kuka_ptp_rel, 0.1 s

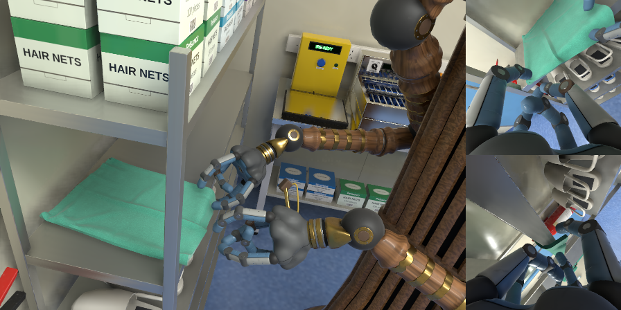R joints 9 -46 26 134 62 -34 -139, 401 -431 949, 91 -5 -40, 5 100 0, 1, tips 0 34 122, 47 0 179, 0 54 179, -35 0 179. L joints -89 -13 30 121 -15 -47 112, 479 -231 978, 65 -64 -41, -70 -71 0, 0, tips 0 3 174, 45 0 179, -1 -12 179, 26 0 114. Torso joints 459. Camera 857 203 1571, -54 -65 -54, -81 57 12

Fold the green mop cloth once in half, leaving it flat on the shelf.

R: PTP_REL {A1 0.32, A2 -0.23, A3 -0.72, A4 0.49, A5 -0.88, A6 0.14, A7 0.55}
R: GRIP(1.0)
